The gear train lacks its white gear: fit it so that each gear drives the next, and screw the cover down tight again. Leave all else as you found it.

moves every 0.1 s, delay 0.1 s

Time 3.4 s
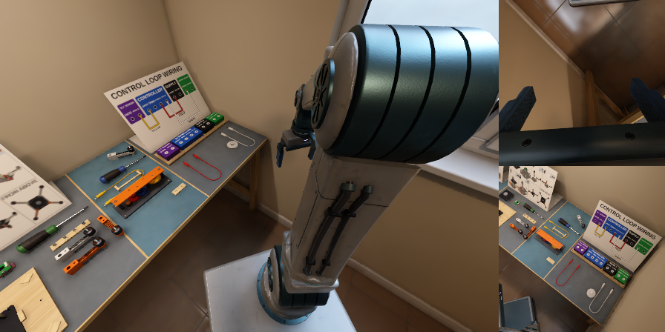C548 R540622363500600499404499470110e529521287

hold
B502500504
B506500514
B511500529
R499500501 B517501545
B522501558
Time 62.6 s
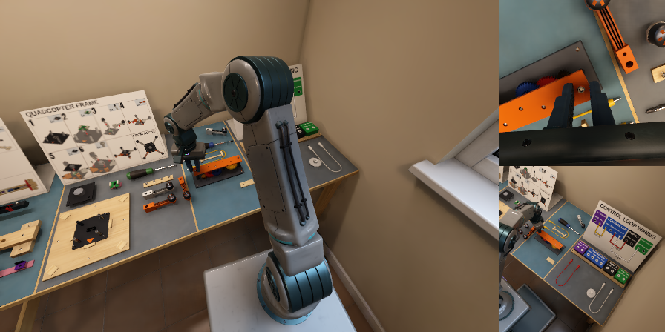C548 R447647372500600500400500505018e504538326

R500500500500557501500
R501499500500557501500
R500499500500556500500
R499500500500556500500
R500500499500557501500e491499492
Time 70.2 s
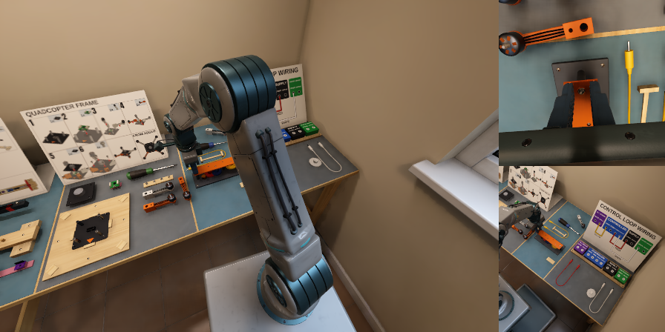C548 R447646372500600500471500596018e496537319

R500500500499555500500
R500500500500552500500
R500499499500534500500
hold
R501500501500502500500
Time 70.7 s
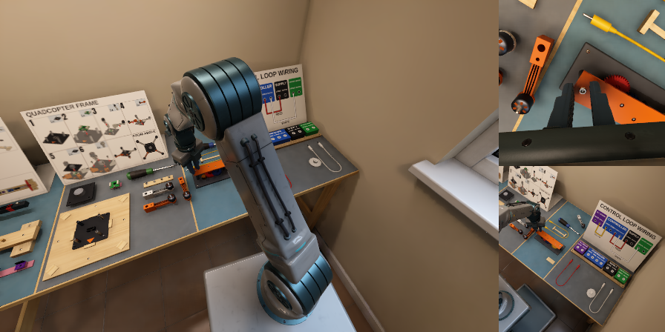C548 R447646372500600500555500583018e491537315

hold
R500500500501500500482
hold
hold
hold
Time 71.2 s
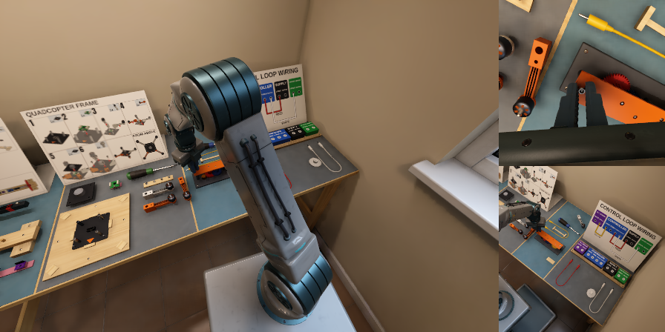C548 R447646372500600501557500582008e491537315

R500500499499488500500
R500500499500467500500
R500500499500451500500
R500500500500446500500
R500500500500445499500
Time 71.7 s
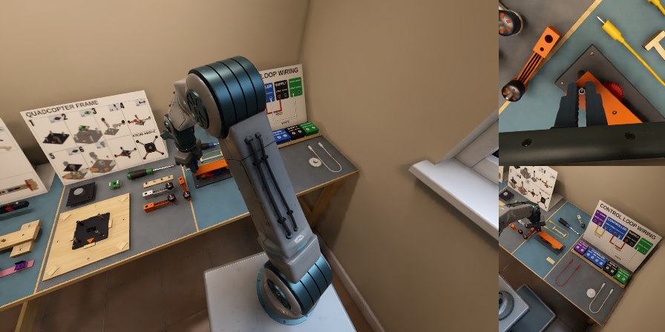C548 R447646372500600501521499598008e493537316

R500500500500445499500e513502512
R500500500500445499500
R500500500500445500500
R500500500500445500500
R500500500500445500500
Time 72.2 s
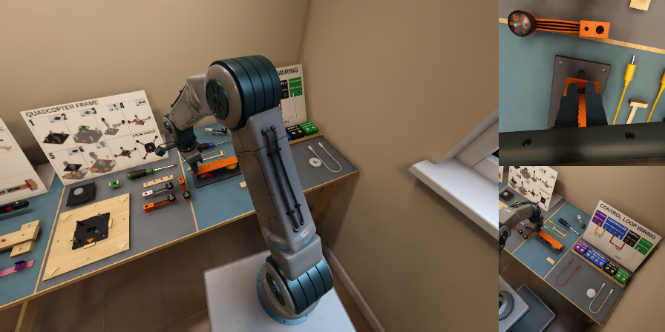C548 R447646372500600500430500572008e499537322

R500500501500445499500
R500500501500446499500
R499500501500446499500e513505513
R499500501500445500500
R499500501500445500500
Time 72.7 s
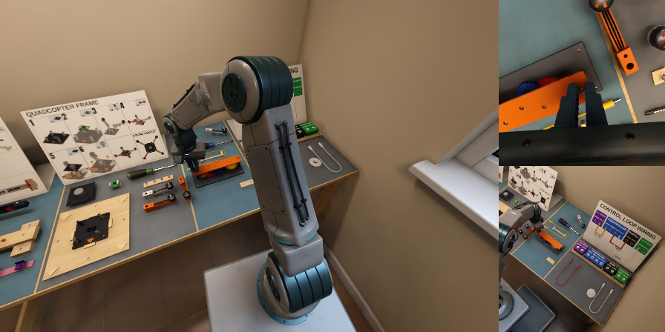C548 R447646372501600500401501483008e505539327

R499500501501445500500
R499500501501445500500
R499500501500445500500
R499500501500445500500e514509515
R499500501500445500500
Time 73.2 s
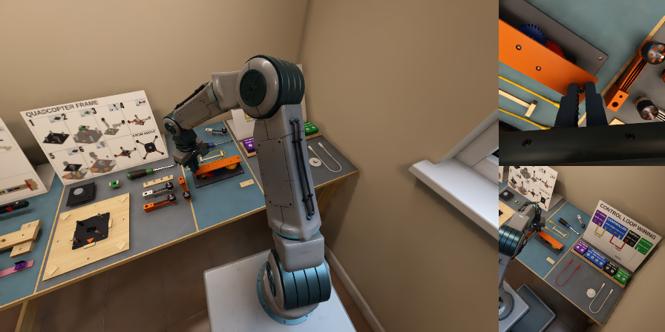C548 R447646372500600500460500409008e511541333

R499500501501445500500
R499500500501445500500
R499500500500445500500e514512515
R499500500500445500500
R499500500500445500500
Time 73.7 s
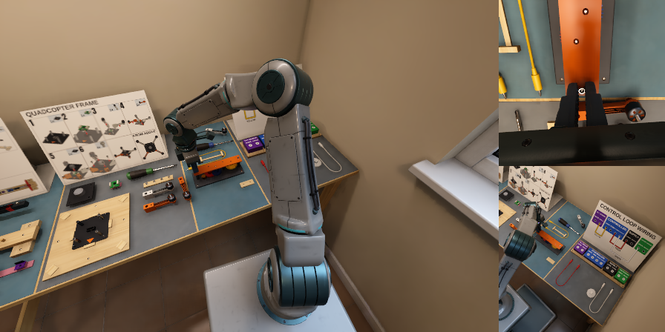C548 R447646372500600500554500416008e518546340

R499500500500445500500
R499500500500446499500e513517516
R499500500500446500500
R499500500500457500500
R499500500500477500500
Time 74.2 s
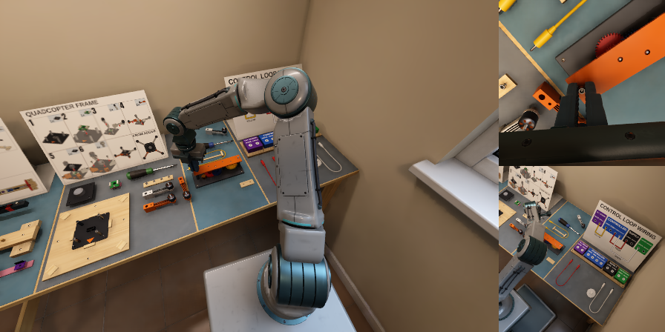C548 R447646372500600500600500497008e525554348

hold
hold
hold
R500500500500522501510
R500500500500544501500
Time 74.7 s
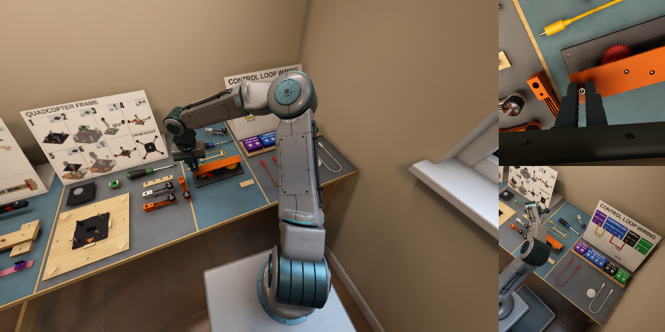C548 R447646372500600500598500518008e526555349

R500500500500555501500
R500500499500556500500e488486487
R500500500500556500500
R500500500500555501500
R500499500500555501500
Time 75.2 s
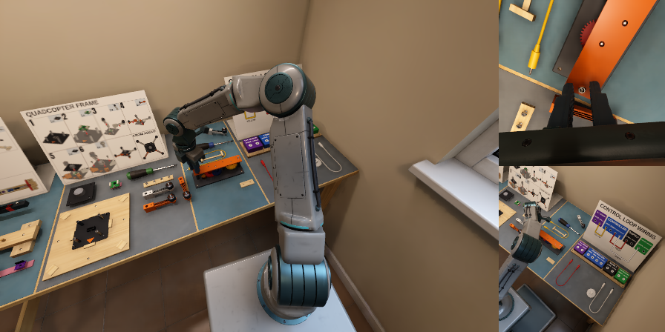C548 R447646372500600500576500435018e520549343

R500499500500555501500
R500500500499554500500
R500500500499554500500
R500500500500555501500e488493488
R500500500500555501500
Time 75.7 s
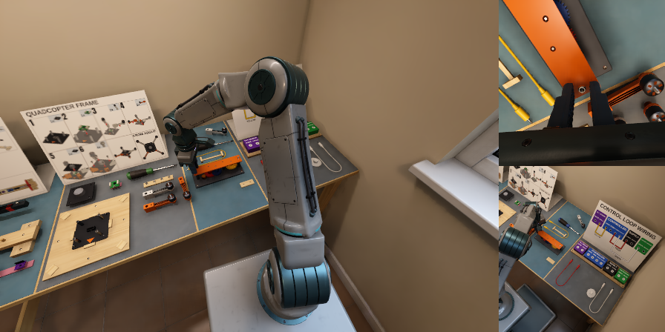C548 R447646372500600500489500401018e513543335

R501500499500555500500
R500499500500555500500
R499499499500555501500
R500500500500555501500
R500500500500554501500
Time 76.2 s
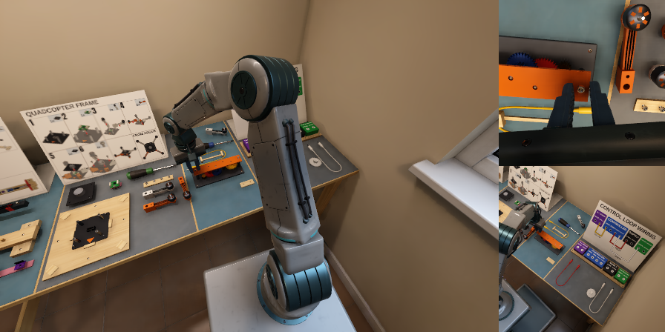C548 R447646372500600500411500455018e507539328

R500500500499554501500e491497492
R501500500499555501500
R501500500500555500500
R499500499500555500500
R499500500500555501500
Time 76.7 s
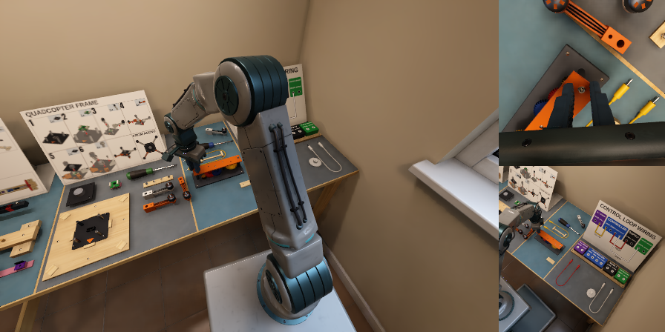C548 R447646372500600500413500548018e501537323

R501500501500555501500
R501499500500554500500
R500499499500554500500e491499493
R499500500500555501500
R500500500500555501500
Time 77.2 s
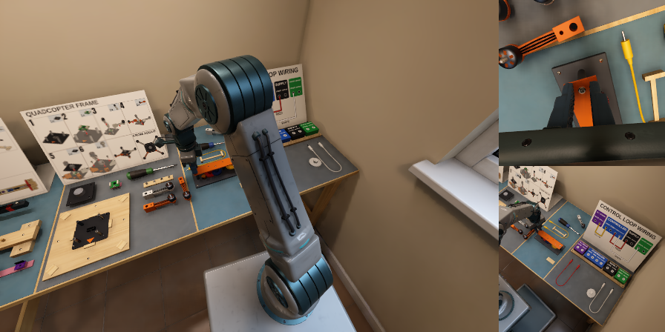C548 R447646372500600500491500600018e495537318

R500500500500551501500
R500500500500533500500
R501500500500513500500
hold
R500500500500500500500
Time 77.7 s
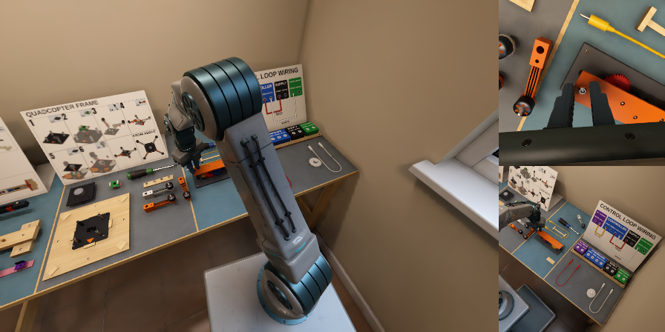C548 R447646372500600500557500582018e491537315

R500500500
R500500500500500500482
hold
hold
hold
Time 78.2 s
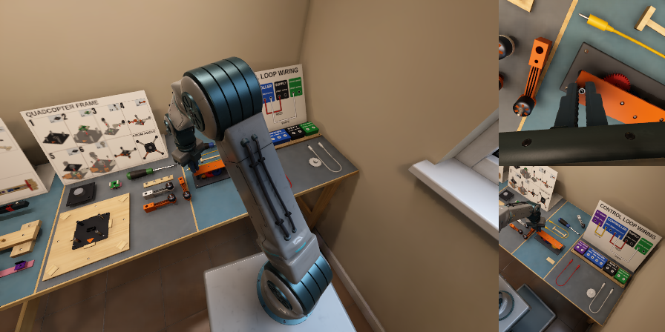C548 R447646372500600500557500582008e491537315

R500500499500488500500
R500500499500467500500
R500500499500452499500
R500500500500446499500
R500500500500445499500
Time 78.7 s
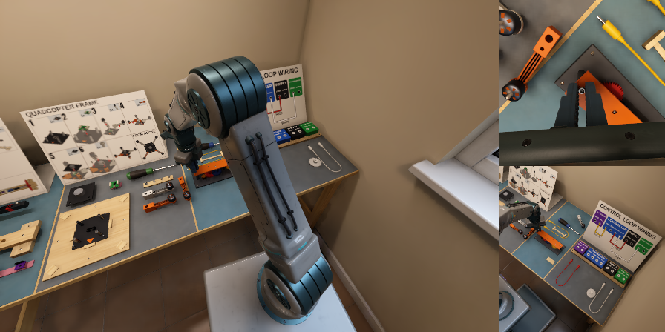C548 R447646372500600501521499598008e493536316

R500500500500445500500e514501512
R500500500500445500500
R500500500500445500500
R500500500500445499500
R500500500500446499500
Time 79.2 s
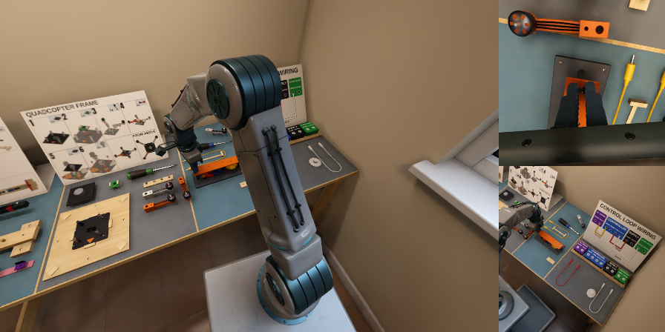C548 R447646372500600500430500572008e499537322

R500500500500446499500
R500500501500445500500
R499500501500445500500e514505513
R499500501500445499500
R499500501500445499500
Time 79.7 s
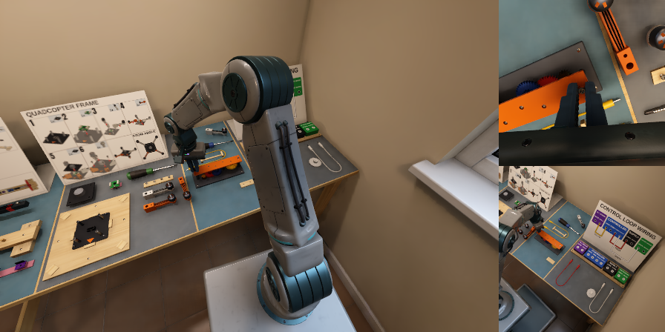C548 R447646372500600500402500483008e505538327

R499500501501445500500
R499500501500445500500
R499500501500445500500e514507514
R499500501500446500500
R499500501501446500500
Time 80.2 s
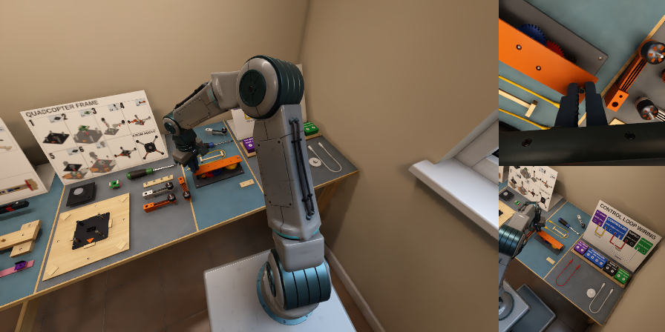C548 R447646372501600500460500409008e511541333

R499500500501445500500
R499500500500445500500e515511515
R499500500500445500500
R499500500500445500500
R499500500500445500500
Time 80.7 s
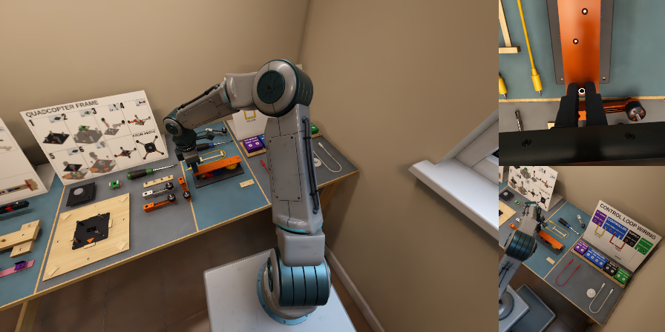C548 R447646372500600500553500415008e518546340

R499500500500445500500e514516516
R499500500500445500500
R499500500500446500500
R499500500500457500500
R499500500500478500500
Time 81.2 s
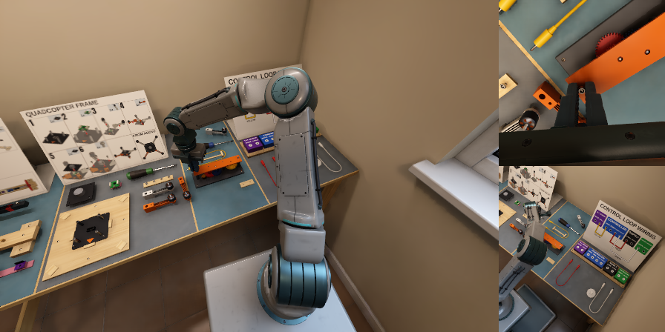C548 R447646372500600500600500497008e525553348

R500500500500494500500
hold
hold
R500500500500522500510
R500500500500543500500e492488490
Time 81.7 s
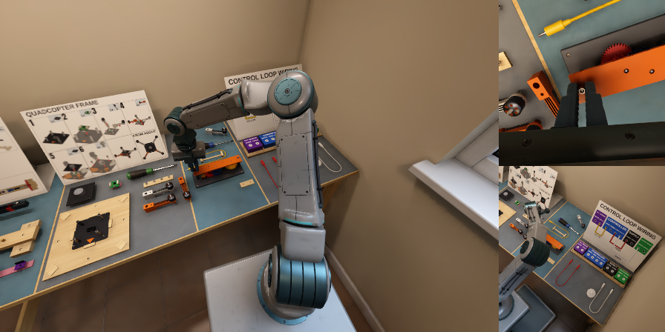C548 R447646372500600500599500514008e526555349

R499500500500554501500
R500500500500555501500
R500500500500555501500
R500499499500555500500
R500500500499555500500e488489487
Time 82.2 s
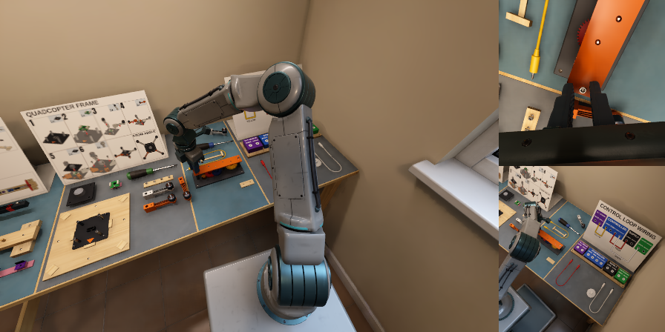C548 R447646372500600500569500428018e520548342

R500500500500555501500
R500500500500555501500
R500499499500554500500
R500499500499554500500
R500500500500555501500e489494489
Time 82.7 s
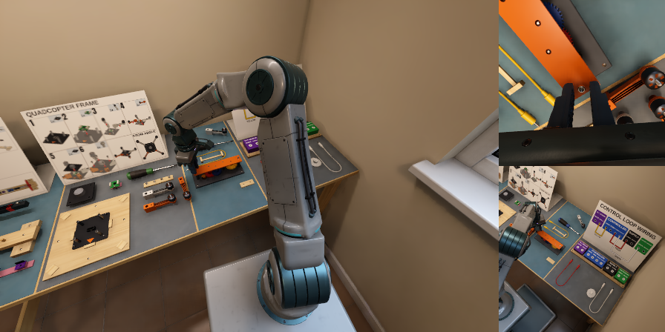C548 R447646372500600500479500402018e513542335

R500500500500555501500
R500500500500555501500
R500499500500555501500
R500500499499555500500
R500500500499554500500
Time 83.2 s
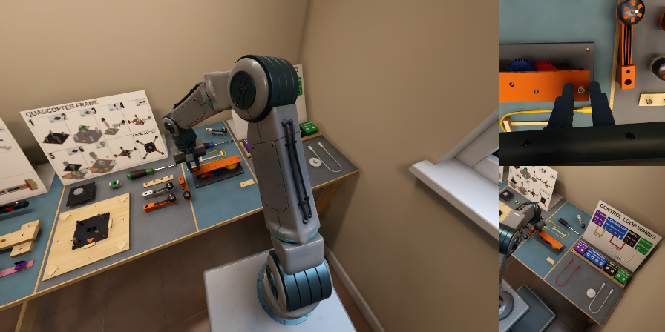C548 R447646372500600500407500464018e507539329

R500500500500554501500
R500499500500555501500
R501499499500555501500
R500500500500555500500e491498492
R500500500500554500500
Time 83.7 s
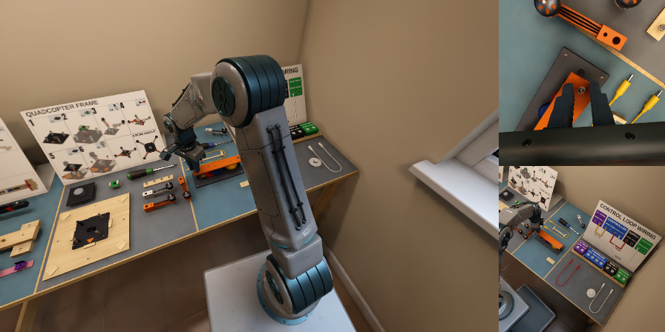C548 R447646372500600500424500565018e500537322

R500500501500555501500
R500500500500555501500
R500500499500555500500
R500500500500554500500
R500500500500554501500
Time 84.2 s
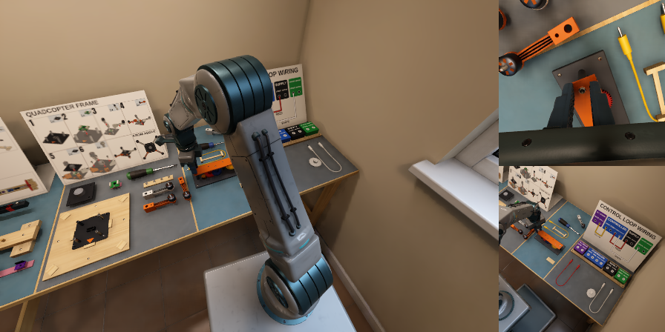C548 R447646372500600500501500600018e495537318

R500500500500551501500
R500500500500533500500
R500500500500513500500
hold
R501499500500500500500
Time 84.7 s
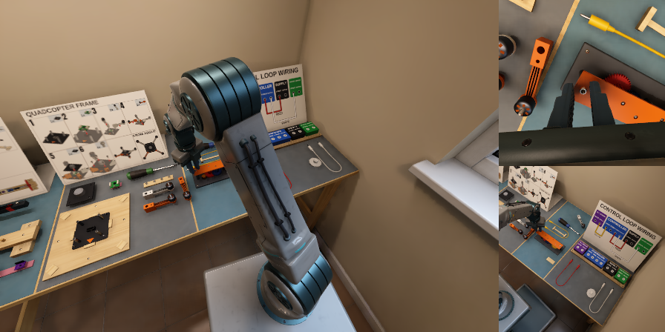C548 R447646372500600500557500582018e491537315

hold
R500500500500500500482
hold
hold
hold
R500500499500488500500
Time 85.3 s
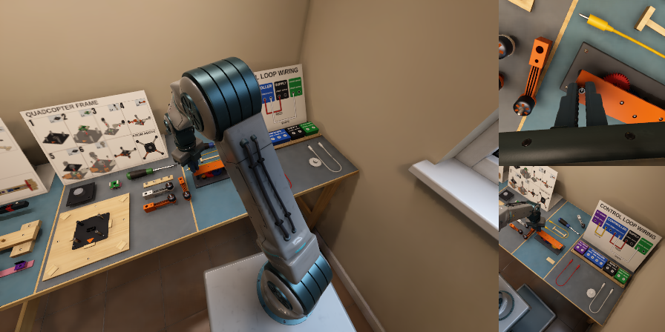C548 R447646372500600500557500582008e491536315

R500500499500468500500
R500500499500452499500e512500511
R500500500500446499500
R500500500499445500500
R500500500499445500500
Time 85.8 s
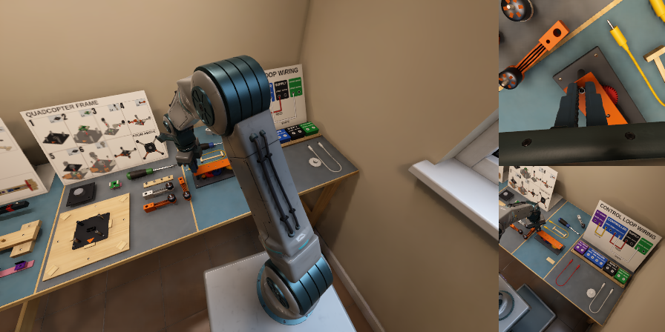C548 R447646372500600501502499600008e495537318

R500500500500446500500
R500500500501446500500
R500500500500446499500
R500500500500445499500
R500500500500445500500
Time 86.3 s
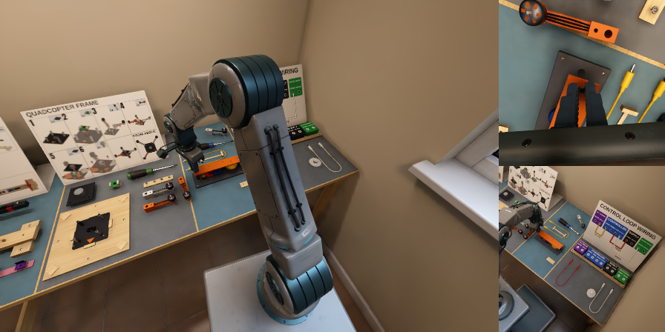C548 R447646372500600500419500558008e500537322

R500500501500446500500e514504512
R499500501500446500500
R499500501500446500500
R499500501501445500500
R499500501501445500500
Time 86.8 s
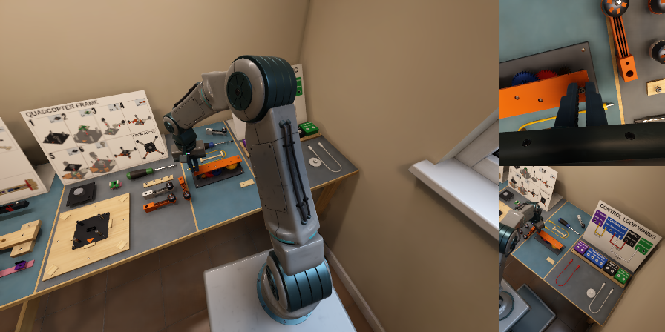C548 R447646372500600499406500466008e506539328

R499500501501446500500e513507513
R499500501500446500500
R499500501500445500500
R499500501501445500500
R499500501501446500500
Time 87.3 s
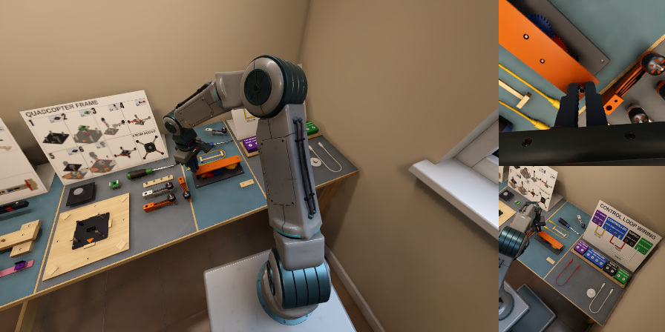C548 R447646372500600499476500403008e513542334

R499500500501446500500e513511515
R499500500500446499500
R499500500500445500500
R499500500500445500500
R499501500500445500500
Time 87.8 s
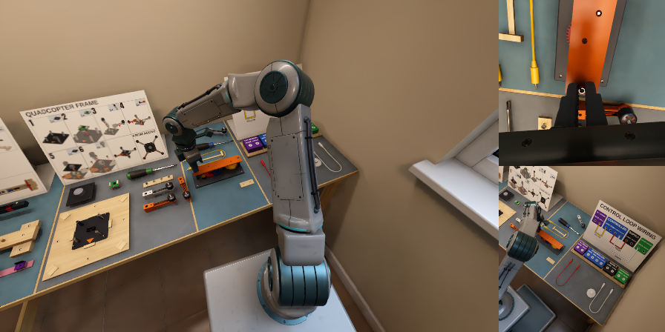C548 R447646372501600500566500425008e519547341

R499501500500446500500e513516516
R500501500500446500500
R500500500500457500500
R500500500500478500500
R500501500500494500500
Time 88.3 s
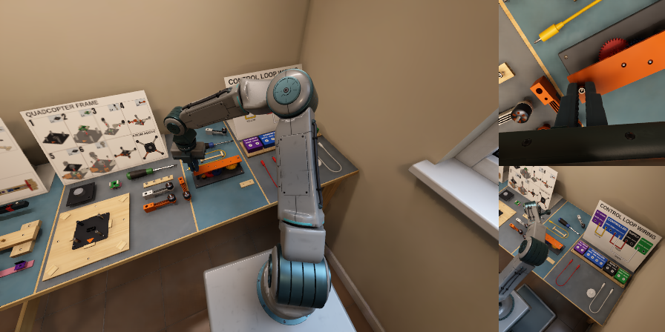C548 R447646372500600500600500508008e525554348

hold
hold
R500500500500500500511
hold
hold
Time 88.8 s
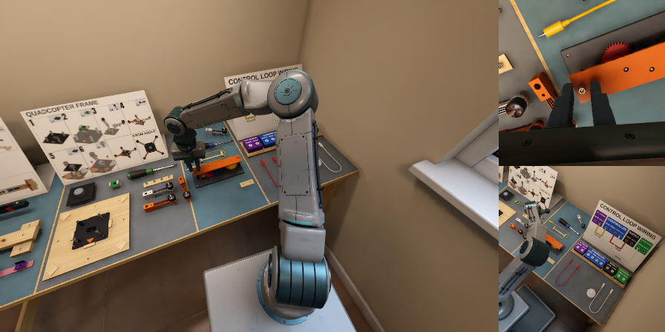C548 R447646372500600500599500513019e526555349

hold
R502495501500503500539
R506487502500509500500
R514485505500521500500
R522491508500537500500e510485486
R527497511500549500500
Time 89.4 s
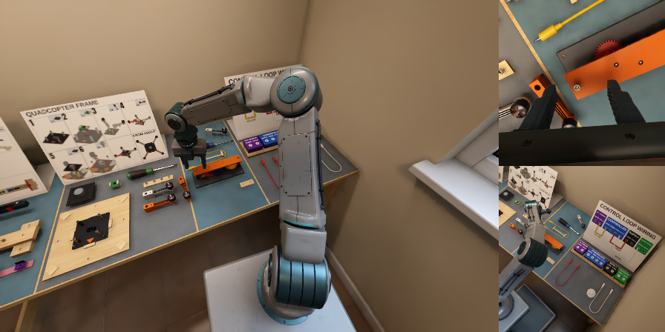C548 R449642373500600500600500499058e527551346

R529500512500554500500
R529500512500554500500
R529502512500554501500
R524506510500543501500
R516511507500525500500
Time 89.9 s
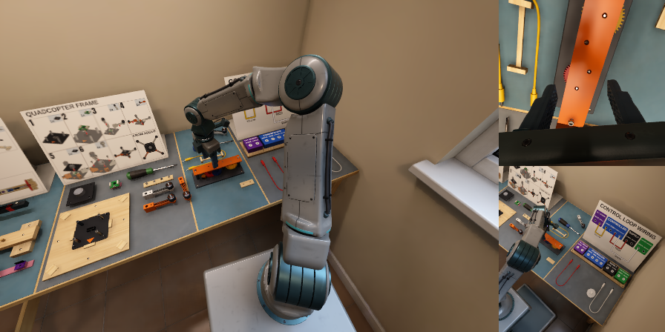C548 R464641379500600500560500420058e530543337

R508516504500510500500
R503518502500503500500
R501514500
R500507499
hold
